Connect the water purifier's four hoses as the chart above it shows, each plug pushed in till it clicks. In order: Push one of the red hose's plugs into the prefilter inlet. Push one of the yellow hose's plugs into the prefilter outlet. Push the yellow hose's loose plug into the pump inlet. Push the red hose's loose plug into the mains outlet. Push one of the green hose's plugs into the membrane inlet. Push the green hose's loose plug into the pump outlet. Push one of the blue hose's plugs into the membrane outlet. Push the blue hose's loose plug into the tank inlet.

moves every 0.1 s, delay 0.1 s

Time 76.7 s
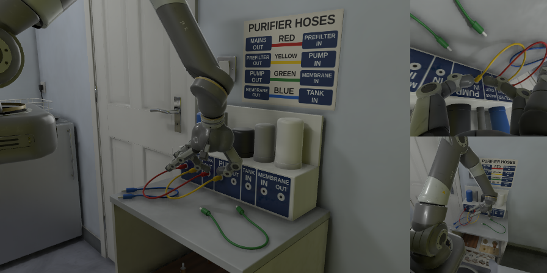C512 R513574461496590543401491510018t500478658i530625657m500519660r470624658e459434444

R536517467501479500500
R524515479500488499500
R512511491500496499500
R504506497500499499500
R502502499
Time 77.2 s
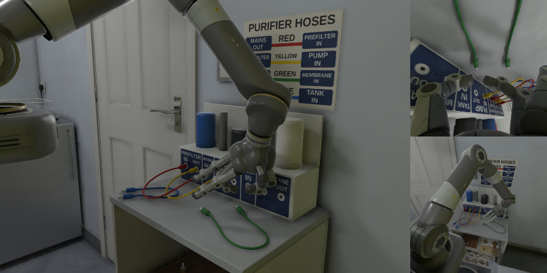C512 R525581451486590542401491488018t500478658i530625657m500519660r470624658e472447439

hold
R500500500
hold
hold
R500508500
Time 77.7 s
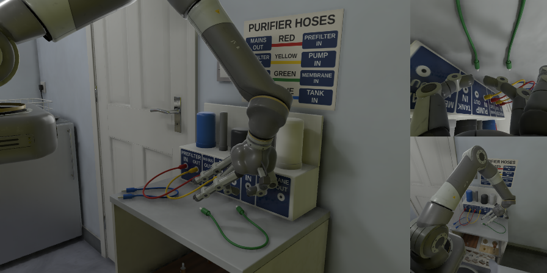C512 R525581450487590542401491488018t500478658i530625657m500519660r470624658e472447439

R500517499500499500500
R500521498
R500520497500499500500
R499520498
R499519500
